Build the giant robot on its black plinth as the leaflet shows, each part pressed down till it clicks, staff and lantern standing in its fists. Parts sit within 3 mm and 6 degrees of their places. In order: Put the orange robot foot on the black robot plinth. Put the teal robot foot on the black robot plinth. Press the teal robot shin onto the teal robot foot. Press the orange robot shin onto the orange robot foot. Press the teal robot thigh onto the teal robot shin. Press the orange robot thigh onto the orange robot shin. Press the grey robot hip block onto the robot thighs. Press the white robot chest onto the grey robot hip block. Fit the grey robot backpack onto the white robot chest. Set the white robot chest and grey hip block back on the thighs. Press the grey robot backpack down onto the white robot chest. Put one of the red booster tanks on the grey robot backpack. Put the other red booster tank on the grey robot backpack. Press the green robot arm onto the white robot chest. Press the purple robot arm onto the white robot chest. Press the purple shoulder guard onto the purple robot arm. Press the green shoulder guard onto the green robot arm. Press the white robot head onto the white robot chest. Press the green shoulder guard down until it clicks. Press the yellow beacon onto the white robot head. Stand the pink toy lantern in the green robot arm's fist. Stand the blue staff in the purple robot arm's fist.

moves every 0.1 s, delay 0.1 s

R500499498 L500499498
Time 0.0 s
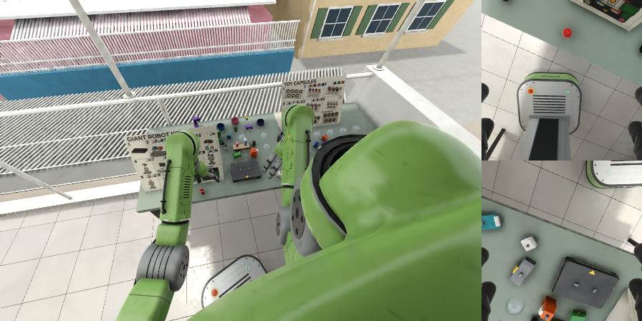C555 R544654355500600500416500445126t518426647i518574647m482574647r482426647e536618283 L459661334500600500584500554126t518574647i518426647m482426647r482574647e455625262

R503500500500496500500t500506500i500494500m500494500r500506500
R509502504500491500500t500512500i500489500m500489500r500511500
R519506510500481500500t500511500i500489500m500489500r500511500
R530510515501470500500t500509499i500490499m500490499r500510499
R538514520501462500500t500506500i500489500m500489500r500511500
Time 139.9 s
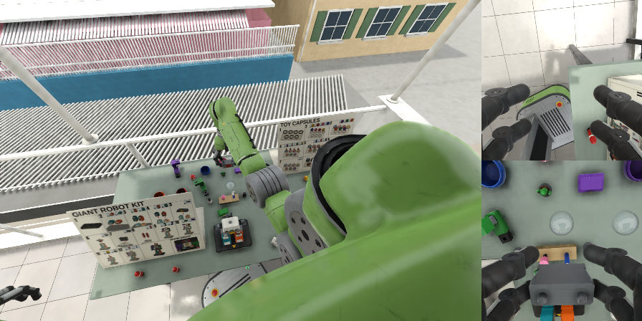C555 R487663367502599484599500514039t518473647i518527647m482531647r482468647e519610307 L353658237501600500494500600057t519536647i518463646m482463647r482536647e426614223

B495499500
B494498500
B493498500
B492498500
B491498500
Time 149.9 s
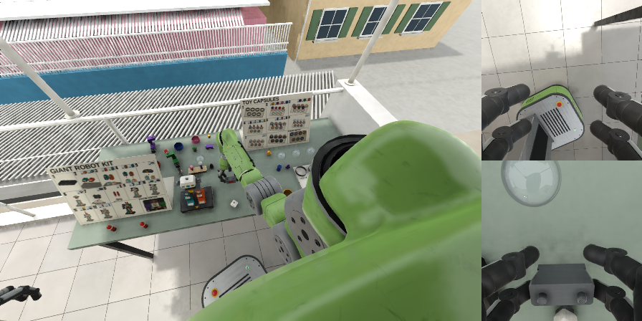C555 R488704367503599483599500514039t518473647i518527647m482531647r482468647e519627309 L353658237501600500494500600057t519536647i518463646m482463647r482536647e426614223

R501512499
R501504500
R501501500
hold
hold
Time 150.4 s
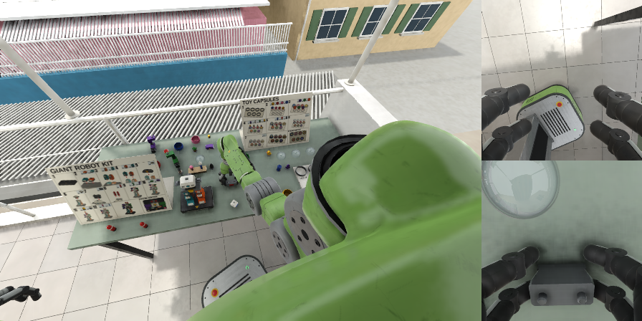C555 R488710367502599484599500514039t518473647i518527647m482531647r482468647e519629309 L353658237501600500494500600057t519536647i518463646m482463647r482536647e425614224

Rt500498500i500502500m500462484r500539484
Rt500493500i500507500m500467487r500534487
Rt500487499i500513500m500473489r500528489
Rt500488500i500512500m500476491r500525491
Rm500477492r500523491
Rm500479493r500521493
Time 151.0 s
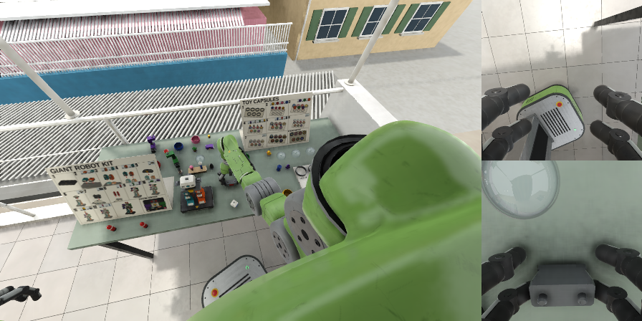C555 R488710367502599484599500514065t518459647i518540647m482532646r482469646e519629309 L353658237501600500494500600057t519536647i518463646m482463647r482536647e425614224

Rm500480494r500520494
Rm500482495r500518495
Rm500484496r500516496
Rm500485496r500514496
Rm500487497r500513497
Rm500489498r500511498
Rm500490498r500509498
Rm500492499r500508499
Rm500494499r500506499
Rm500496500r500504500
Rm500497500r500503500
Rm500499500r500501500
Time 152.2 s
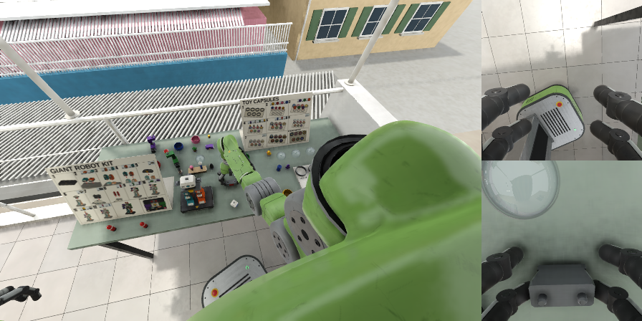C555 R488710367502599484599500514067t518458647i518541647m482533646r482467646e519629309 L353658237501600500494500600057t519536647i518463646m482463647r482536647e425614224

Rm500501500r500500501
Rm500502500r500499500
Rm500503500r500497500
Rm500504501r500496500
Rm500506501r500494501
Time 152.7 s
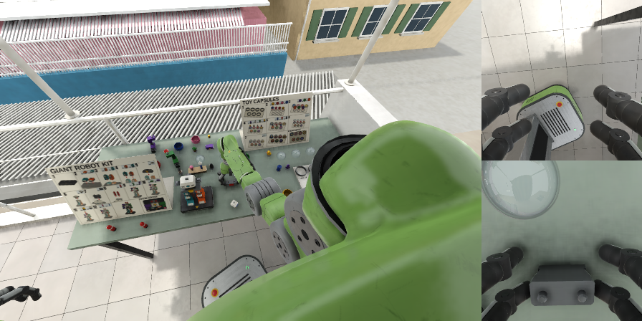C555 R488710367502599484599500514067t518458647i518541647m482535646r482465646e519629309 L353658237501600500494500600057t519536647i518463646m482463647r482536647e425614224

hold
Rr500496500
Rm500502500
hold
R501498500
hold
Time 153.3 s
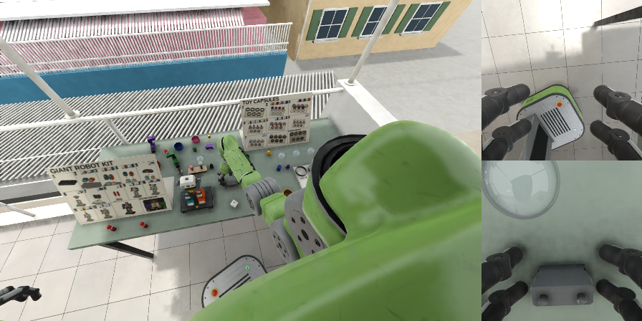C555 R488709367502599484599500514067t518458647i518541647m482541647r482458647e519629309 L353658237501600500494500600057t519536647i518463646m482463647r482536647e425614224

R501496499
R501491499
R501483497501500500500
R501475493503500500500
R502471487506500501500
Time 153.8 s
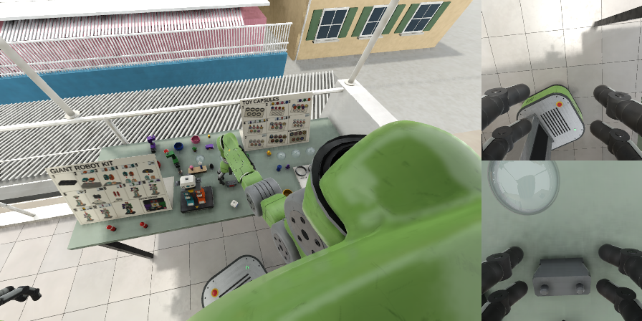C555 R488704366502599486599500513067t518458647i518541647m482541647r482458647e520628305 L353658237501600500494500600057t519536647i518463646m482463647r482536647e425614223

R503470482508500501500
R504475481508500501500
R504482485507500501500
R502491491
R501497496501500500500
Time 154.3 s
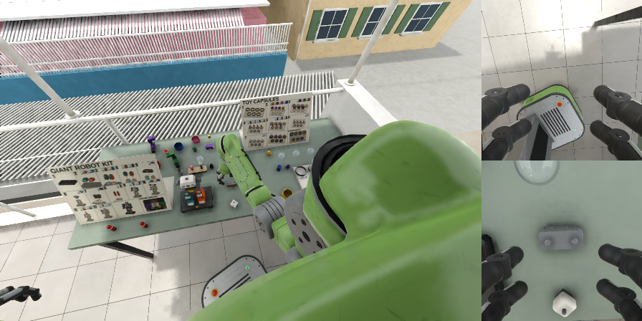C555 R489691359500600500599500513067t518458647i518541647m482541647r482458647e526629291 L352658237501600500494500600057t519536647i518463646m482463647r482536647e425614224

hold
hold
R501507500500499500500t500499500i500501500m500501500r500499500
R501514499i500502500m500502500
R501524498500499500500
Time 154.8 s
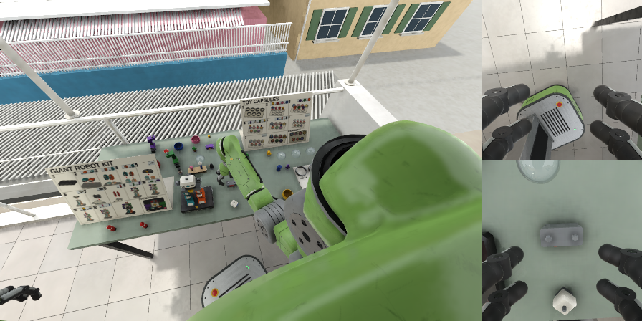C555 R489693359500600500599500514068t518458647i518542647m482542647r482458647e526630290 L353658237501600500494500600057t519536647i518463646m482463647r482536647e425614224

R501531498500499500500
R501533500500499500500
R501528500
R501520499
R501511499
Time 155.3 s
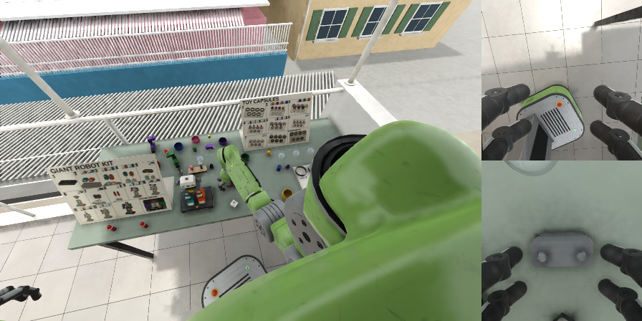C555 R489708358501600499599500516070t518457647i518543646m482543647r482458647e525634292 L353658237501600500494500600057t519536647i518463646m482463647r482536647e425614224

R502505499
hold
hold
hold
hold
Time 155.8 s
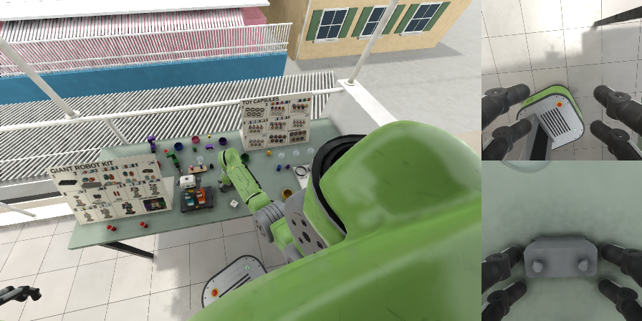C555 R489710358500600500599500515070t518457647i518543646m482543647r482458647e525634292 L353658237501600500494500600057t519536647i518463646m482463647r482536647e425614224

hold
Rt500505500i500494500m500495500r500506500
Rt500511500i500489500m500489500r500511500
Rt500512500i500488500m500488500r500512500
Rt500512500i500488500m500488500r500512500
Rt500513500i500488500m500488500r500512500
Rt500500499i500501500m500487500r500512500
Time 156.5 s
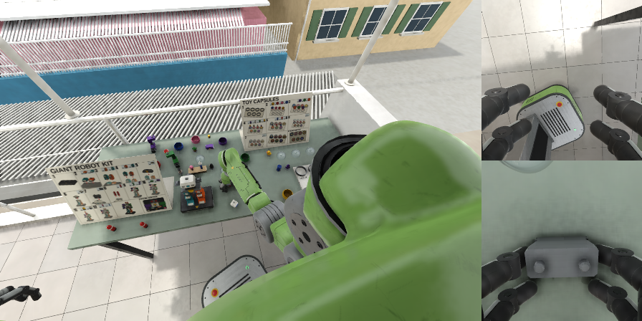C555 R489710358500600500599500515047t518469647i518533647m482530647r482471647e525634292 L352658237501600500494500600057t519536647i518463646m482463647r482536647e425614224

R500497499t500507498i500490498m500493498r500506498
R500494499t500517493i500473491m500481492r500518492
R498485500500504500500t500528489i500459483m500471484r500529484
R495475499500512500500t500530488i500457481m500472485r500528485
R489465499500523500500t500532488i500455481m500482491r500518491
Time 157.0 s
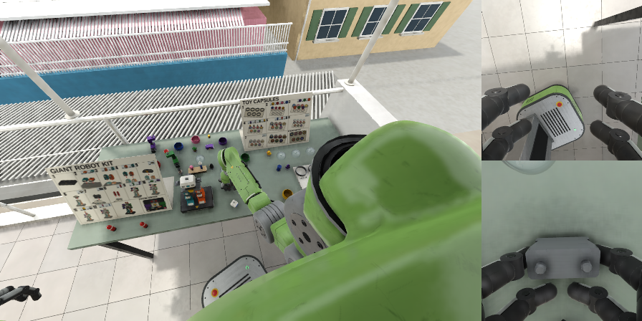C555 R489707358500600500599500513044t518472646i518532646m482507640r482493639e525634291 L352658237501600500494500600057t519536647i518463646m482463647r482536647e425614224

R483458498500535500500r500516493
R478453498500543500500m500484492
R476451498499548500500t500530488i500456481
R474450498499550500500
R474450498499551500500
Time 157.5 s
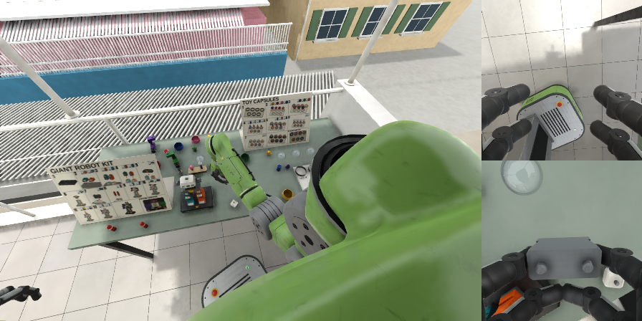C555 R478682358500600501581500442043t518473646i518532646m482506640r482495640e520628295 L353658237501600500494500600057t519536647i518463646m482463647r482536647e425614224

R474452498499551500500
R475456498500550500500
R474461498500551500500i500455480r500516491e481479513 Le500501500
R474467497499550500500
R475473497499550500500
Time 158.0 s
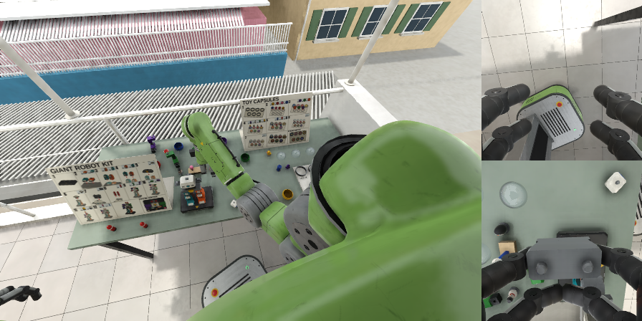C555 R463659357500600501499501400043t518473646i518532646m482506640r482495640e510619301 L353658237501600500494500600057t519536647i518463646m482463647r482536647e425615224

R476479498500550501500
R476485498500550501500
R475489498500550500500
R477495498500547500500
R480503498500542501500
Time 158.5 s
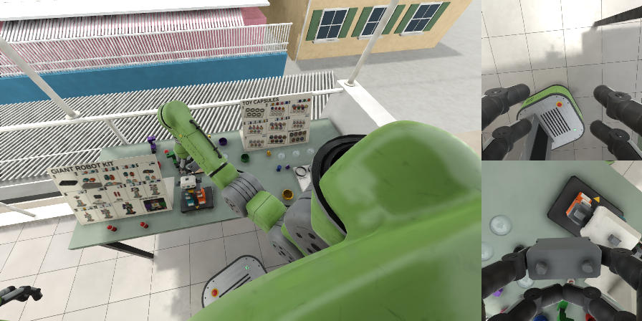C555 R449651356501600500419501442043t518473646i518532646m482506640r482495640e500616306 L353658237501600500494500600057t519536647i518463646m482463647r482536647e425615224

R486510498500533501500
R491515498500521501500
R497516499500511501500
R500512500
R502507500
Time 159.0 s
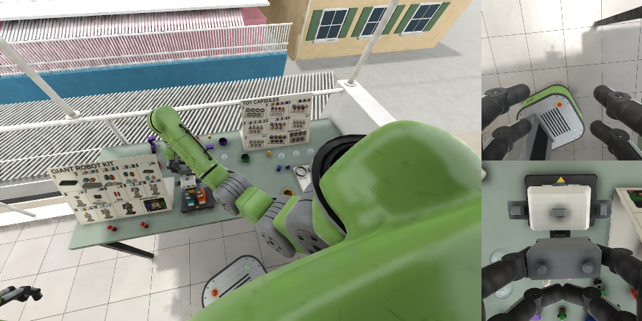C555 R443658355500600500402500482043t518473646i518532646m482506640r482495640e497622307 L353658237501600500494500600057t519536647i518463646m482463647r482536647e426615224

R502503499
R502500499
hold
hold
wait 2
R504501499501501500500
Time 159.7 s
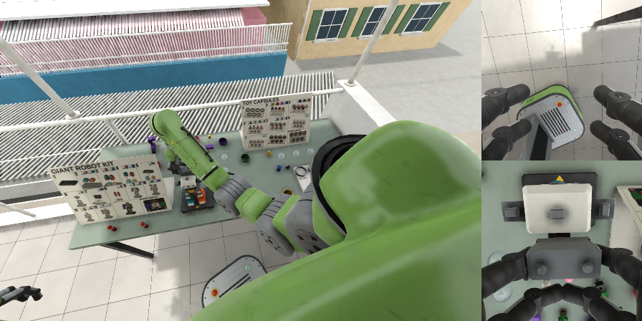C555 R443659355500600500402500482043t518473646i518532646m482506640r482495640e497623307 L353658237501600500494500600057t519536647i518463646m482463647r482536647e426615224

R506504498501501501500
R505509498
R503512499
R501511500
R502510499
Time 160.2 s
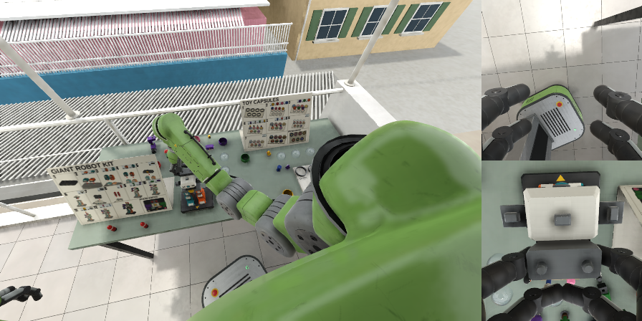C555 R444663355499600501401499483042t518473646i518531646m482506640r482495640e498626306 L353658237501600500494500600057t519536647i518463646m482463647r482536647e425615224

R502509499
R502508499
R502508499i499457482
hold
R503508499
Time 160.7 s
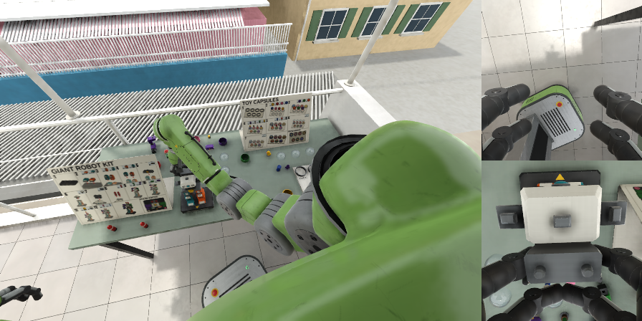C555 R443664356499600501402499483041t518473646i518530645m482506640r482495640e498627307 L352658237501600500494500600057t519536647i518463646m482463647r482536647e425616224

hold
hold
R502510498
R502511498
R503511499
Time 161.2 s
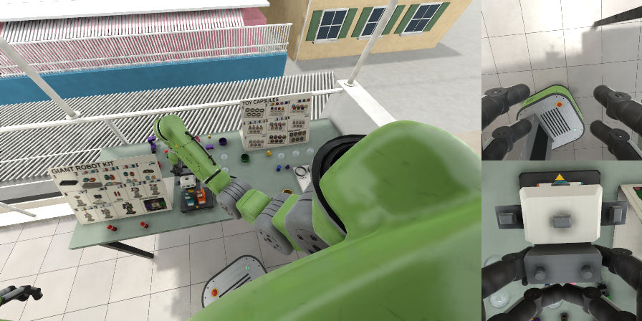C555 R443664356499600500402499483041t518473646i518530645m482506640r482495640e498627307 L352658238501600500494500600057t519536647i518463646m482463647r482536647e425616224

R503511498
R502512498
R502512498
R503511499
R503510499
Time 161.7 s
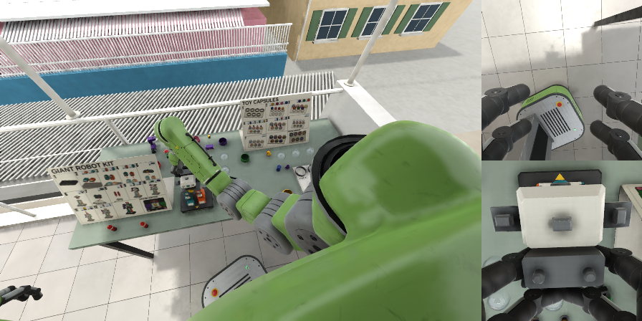C555 R443666356499600500402499483041t518473646i518530645m482506640r482495640e498628307 L352658238501600500494500600057t519536647i518463646m482463647r482536647e425616224

R503510498
hold
Rt501527488i500466484m500480489r500519489
Ri500467485
hold
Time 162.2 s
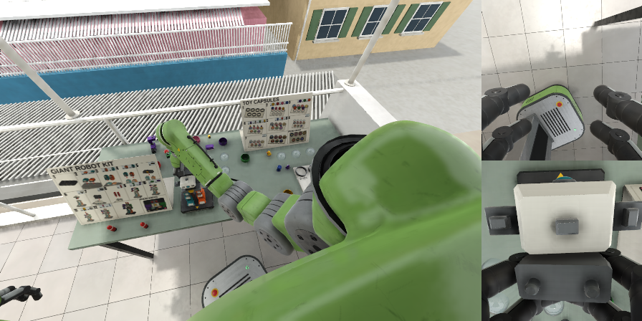C555 R445670354499600500402499483017t519485644i518518644m482505640r482495640e500630304 L353658237501600500494500600057t519536647i518463646m482463647r482536647e426615223

Rt500521491r500519490
R501497498t500516494i500475490m500485493r500515493
R500490499t500506498i500490497m500494498r500506498
R499480499t500500499i500501500m500500499r500500499
R499481500t500498499m500501499r500499499
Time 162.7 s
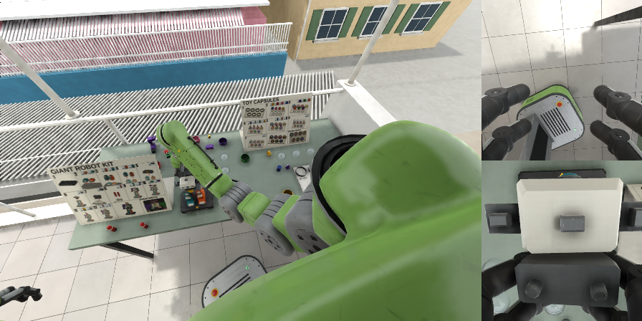C555 R444666355499600501402499483015t519485644i518517644m482506641r482494641e500628305 L353658237501600500494500600057t519536647i518463646m482463647r482536647e426615223

R502494499t500497500i500503500m500501499r500499499
Rt500496500i500504500m500503500r500497500
Rt500489502i500511502m500516504r500484504
R502498500t500483503i500519502m500524505r500476505
R501494500t500479503i500527502m500527505r500472505
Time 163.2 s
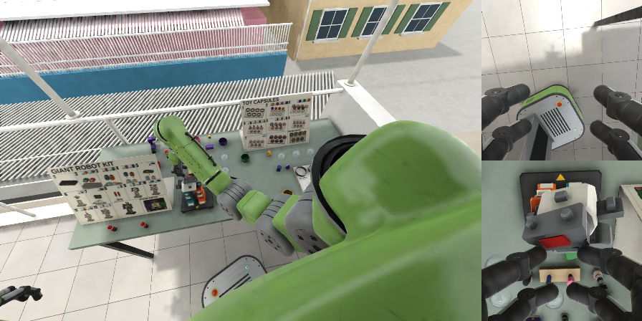C555 R444664355499600501402499483039t519473645i518528646m482520644r482480644e499627306 L353658237501600500494500600057t519536647i518463646m482463647r482536647e426615224

R501487499t500486501m500520502r500480502
R502481499i500507500r500488501
R502475499i500497500
R502470500m500503500
R502470500
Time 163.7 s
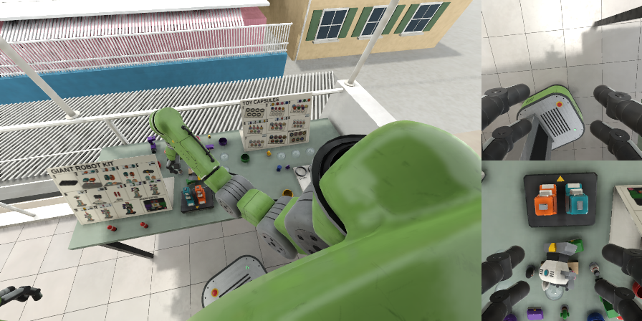C555 R444653355499600501401499483067t519459646i518542647m482540646r482460646e498619306 L353658237501600500494500600057t519536647i518463646m482463647r482536647e426615224

R502472500r500499500
R501479499
R501485499
R501492500e500487500 Le499501500
Re499494500
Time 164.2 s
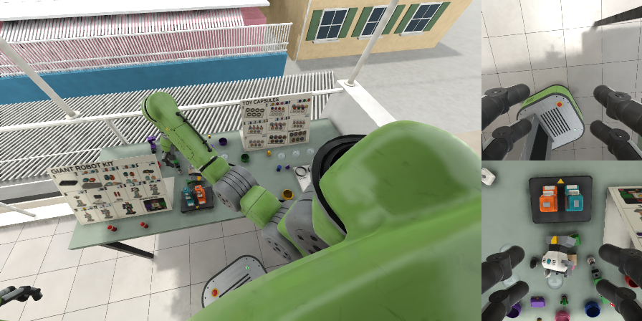C555 R444643355499600501402499483066t519459646i518541647m482541646r482459646e498609306 L353659237501600500494500600057t519536647i518463646m482463647r482536647e425616224

hold
hold
hold
hold
R503501498500494500500t500505500i500495500m500495500r500505500
R505502496500485500500t500511500i500489500m500489500r500511500
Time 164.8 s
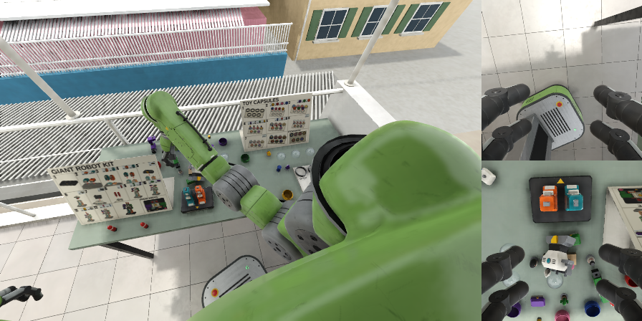C555 R444644355499600501402499482066t519459646i518541647m482541646r482459646e498609306 L353659237501600500494500600057t519536647i518463646m482463647r482536647e425616224

R507505494500473500500t500504500i500495500m500494500r500506500
R509508492500463500500t500513497i500481496m500481496r500519496
R511509490500455500500t500503500i500497500m500497500r500503500
R511509489500449500500t500507499i500490498m500491498r500509498
R511510489500447499500t500497502i500504502m500505502r500495502
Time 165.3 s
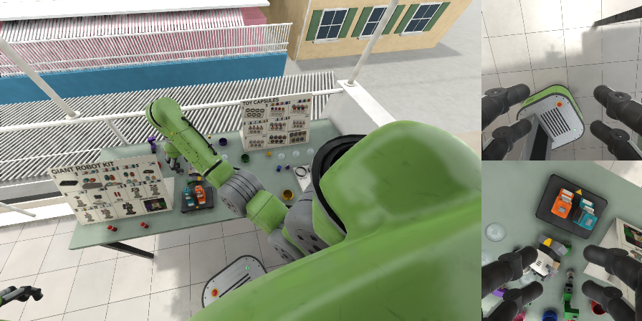C555 R448648351499600500433500426039t519472645i518527646m482526645r482474645e504610301 L353659237501600500494500600057t519536647i518463646m482463647r482536647e425616224

R512511489500448499500i500503501
R512511489500448500500
R511511489500447500500
R511510489500447500500
R511510489500448500500
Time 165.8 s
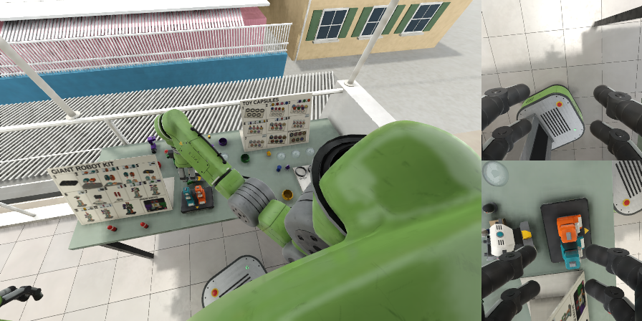C555 R453654345499600500525500403043t519470647i518529647m482530647r482470647e510610295 L353659237501600500494500600057t519536647i518463646m482463647r482536647e425616224

R511509490500452500500e509506491
R510508491500458500500e508508493
R508506493500468500500e505507495
R505503496500480500500e503506497 Le499499500
R503502498500490500500e500505499 Le500498500
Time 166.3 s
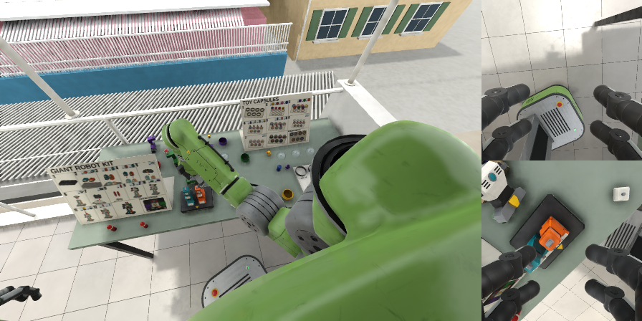C555 R457657341499600500585500447044t519470647i518529647m482530647r482470647e514612291 L352657237501600500494500600057t519536647i518463646m482463647r482536647e425615224

hold
R501500499
hold
hold
B506500500
B515500500
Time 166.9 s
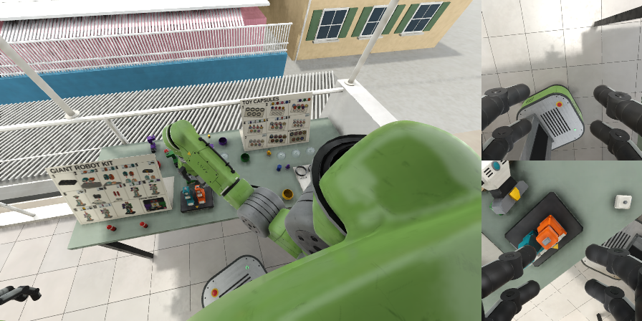C555 R457657340500600500588500452044t519470647i518529647m482530647r482470647e514612292 L353657237501600500494500600057t519536647i518463646m482463647r482536647e425615225

B526500499
B535500499
B543500499
B548499499
B551499499
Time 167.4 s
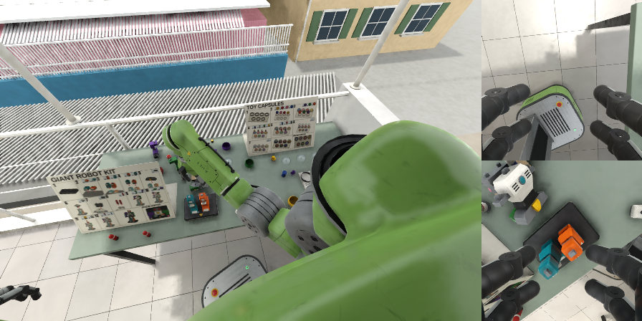C555 R457657341499600500588501452044t519470647i518529647m482530647r482470647e513612294 L352657238501600500494500600057t519536647i518463646m482463647r482536647e423615227

B551500499
B548500499
B543500499
B537500500
B529500500
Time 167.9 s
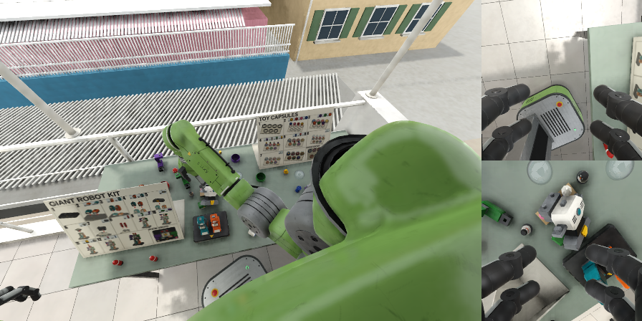C555 R458657340500600500588500452044t519470647i518529647m482530647r482470647e514612291 L353658237501600500494500600057t519536647i518463646m482463647r482536647e425615224

B519499500
B509500500
hold
hold
hold
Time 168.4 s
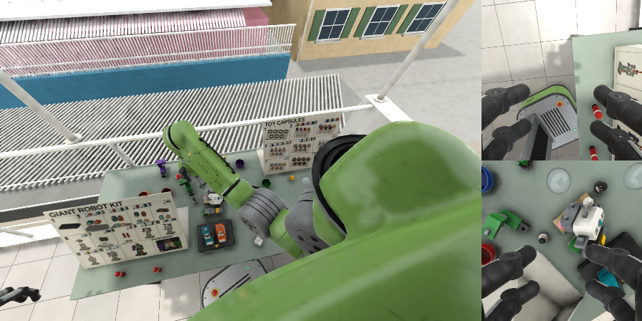C555 R458657340500600500588500452044t519470647i518529647m482530647r482470647e515612290 L353657236501600500494500600057t519536647i518463646m482463647r482536647e426615223

hold
hold
hold
hold
hold
